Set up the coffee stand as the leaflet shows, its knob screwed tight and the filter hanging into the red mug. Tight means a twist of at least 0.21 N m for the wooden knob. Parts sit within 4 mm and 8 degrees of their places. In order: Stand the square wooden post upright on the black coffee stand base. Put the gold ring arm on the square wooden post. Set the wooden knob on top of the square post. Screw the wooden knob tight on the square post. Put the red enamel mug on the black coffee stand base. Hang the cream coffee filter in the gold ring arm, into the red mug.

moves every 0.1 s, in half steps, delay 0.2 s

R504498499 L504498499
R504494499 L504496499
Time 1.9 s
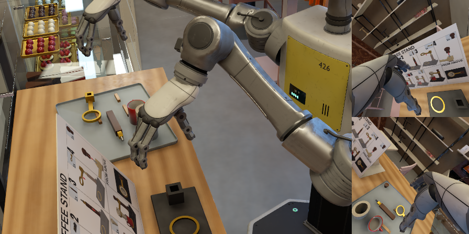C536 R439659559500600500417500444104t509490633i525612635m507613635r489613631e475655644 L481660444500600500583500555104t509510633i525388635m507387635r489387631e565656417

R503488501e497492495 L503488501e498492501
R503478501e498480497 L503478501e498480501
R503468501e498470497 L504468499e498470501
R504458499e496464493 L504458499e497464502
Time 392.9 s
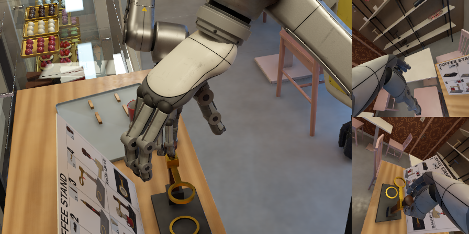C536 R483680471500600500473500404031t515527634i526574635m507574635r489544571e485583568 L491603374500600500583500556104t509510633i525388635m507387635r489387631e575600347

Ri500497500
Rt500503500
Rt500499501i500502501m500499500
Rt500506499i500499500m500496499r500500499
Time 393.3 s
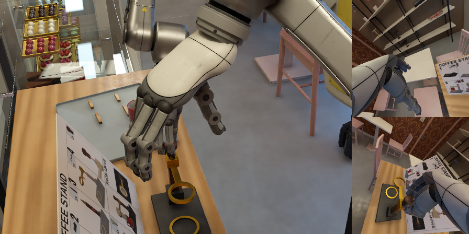C536 R483680471500600500473500404027t515528634i526572635m507570636r489544571e485583568 L491603374500600500583500556104t509510633i525388635m507387635r489387631e575600347

Rt501513497i499496499m499493498r500500497
Rt501517495i499492498m499492497
Rt501516495i499494498r500500497
Rt501516496i499494499m500491497r500500497
Rt501515496r500500497
Rt501515496r500500497
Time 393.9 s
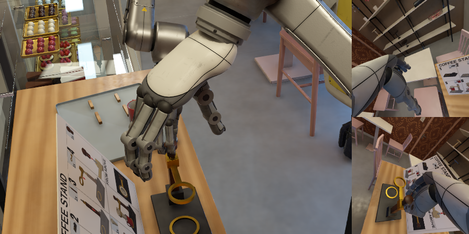C536 R483680471500600500473500404022t515531634i525569635m506569635r489544568e485583568 L491603375500600500583500556104t509510633i525388635m507387635r489387631e575600347

Rt501514496r500501497
Rt500507498i500497499m500496498r500500499
Rt500501500i500501500m499500500r500500502
Rt500499500m500501500
Ri500501500m500501500
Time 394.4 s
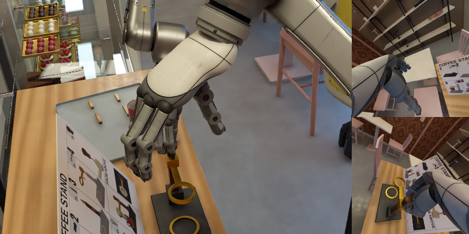C536 R483680471500600500473499404023t515530634i525569635m507569635r489544564e485583568 L491603374500600500583500556104t509510633i525388635m507387635r489387631e575600347

Ri500501500m500501500
Rt500499500i500502500m500501500
Rt499496500i500505500m500506500
Rt499495500i500505500r500500502
Rr500499504
Rt500499500
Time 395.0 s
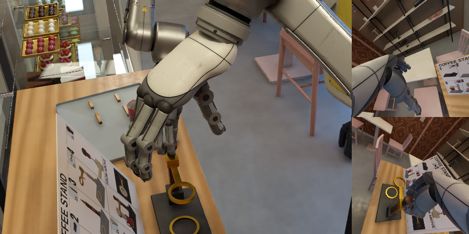C536 R483680471500600500473500404031t515527634i525574635m506574636r489544566e485583568 L491603374500600500583500556104t509510633i525388635m507387635r489387631e575600347

Rr500500503
hold
hold
hold
Rt500503500i500497500m500496500
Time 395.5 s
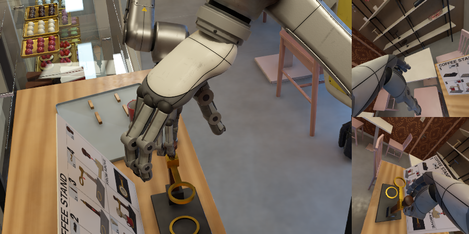C536 R483680471500600500473500404036t514525634i525576635m506576636r489544571e485583568 L491603374500600500583500556104t509510633i525388635m507387635r489387631e575600347

Rt501505500i500496500m500494499
Ri500496500
Rt501504500i500496500m500496500
Rt501503500i500496500
Rt500507498m500498499
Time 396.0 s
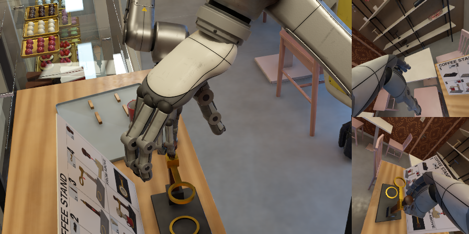C536 R483680471500600500473500404026t515529634i525572635m506571635r489544571e485583568 L491603375500600500583500556104t509510633i525388635m507387635r489387631e575600347

Rt501514496i499495498m500494497r500500497
Rt501516496i499495498m500493497
Rt501516496i499492498m500492498r500500497
Rt501516495m500492497r500500497
Rt501517495i499492498m500491497r500500497
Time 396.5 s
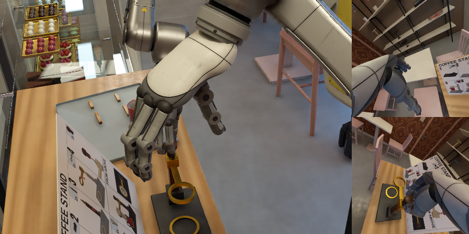C536 R483680471500600500473500404022t515531634i525570635m506570635r489544568e485583568 L491603375500600500583500556104t509510633i525388635m507387635r489387631e575600347

Rt501516496r500500497
Rt501516496m500492497r500501497
Rt500508498i500497499m500496499r500500499
Rt500501500i500501500m500501500r500500502
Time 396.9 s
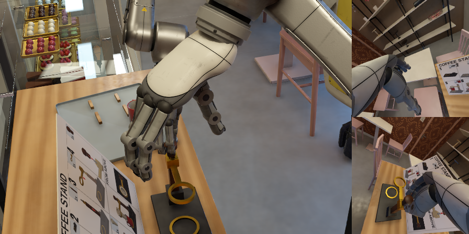C536 R483680471500600500473500404022t515531634i525569635m507569635r489544565e485583568 L491603375500600500583500556104t509510633i525388635m507387635r489387631e575600347

Rt500500499
Rt500499500i500501500m500501500
Ri500501500m500501500
Rt500499500m500501500
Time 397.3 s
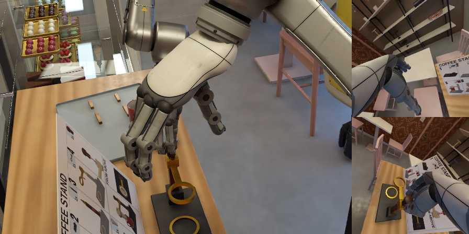C536 R483680471500600500473500404026t515529634i526571635m507571635r489544566e485583568 L491603374500600500583500556104t509510633i525388635m507387635r489387631e575600347

Rt499496500i500504500m500505500
Ri500504500m500504500
Ri500504500m500504500r500500501
Rt500499500r500500503
Rr500500504
Ri500501500
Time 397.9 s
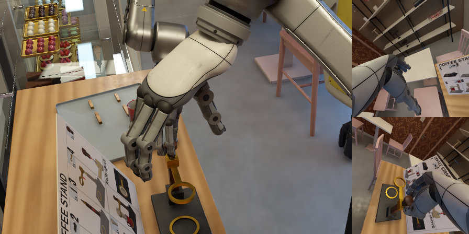C536 R483680471500600500473500404035t514525634i526575635m507576635r489544567e485583568 L491603374500600500583500556104t509510633i525388635m507387635r489387631e575600347

Rr500500502
hold
Rt500503500i500497500m500497500r500500501
Rt501504500i500496500m500495500
Rt501504500i500496500
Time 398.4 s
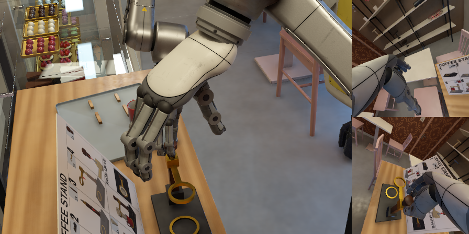C536 R483680471500600500473500404035t514525634i526576635m507576635r489544571e485583568 L491603374500600500583500556104t509510633i525388635m507387635r489387631e575600347

Rt501504500i500496500m500495500
Ri500496500
Ri500499500m500499500
Rt501509498i499497499m500496498r500500498
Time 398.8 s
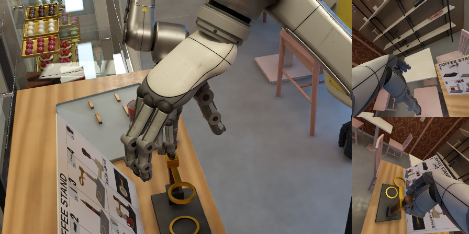C536 R483680471500600500473500404025t515529634i526570635m507570636r489544571e485583568 L491603375500600500583500556104t509510633i525388635m507387635r489387631e575600347

Rt501516496i499494498m500493497r500500497
Rt501516495r500500497
Rt501517495i499492498m499491497r500500497
Rt501515496i499493498r500500497
Rt501515496r500500497
Rt501515496m500492497r500500497
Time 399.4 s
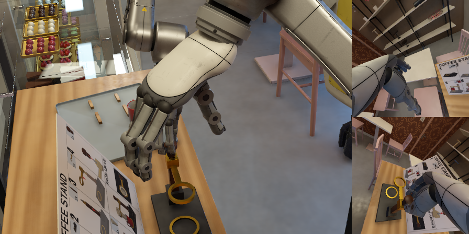C536 R483680471500600500473500404022t515531634i526569635m507570635r489544568e485583568 L491603375500600500583500556104t509510633i525388635m507387635r489387631e575600347

Rt500508498i500497499m500496499r500500499
Rt500501500i500501500m500501500r500500502
Rt500499500
Ri500501500m500501500
Ri500501500m500501500
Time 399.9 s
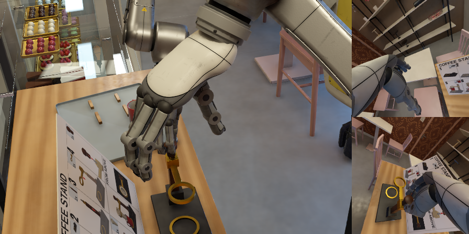C536 R483680471500600500473500404024t515530634i526570635m506570635r489544566e485583568 L491603375500600500583500556104t509510633i525388635m507387635r489387631e575600347

Rt500499500m500501500
Rt499496500i500504500m500504500
hold
Rm500504500
Rt500499500i500502500r500500502
Rr500500503
